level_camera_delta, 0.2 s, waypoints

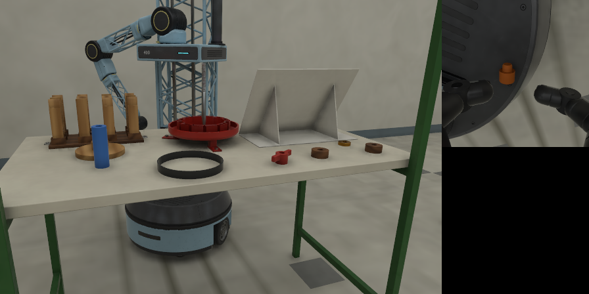R -466 688 1885, 1 100 -1, -100 1 5, 45, tips 0 -37 160, 30 123 159, 0 31 160, -30 123 159. Base. Camera 1063, 0 28 96, 100 -2 0

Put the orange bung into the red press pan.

R504515505500500500494t500504497i500502499m500498500r500502499 B500500500
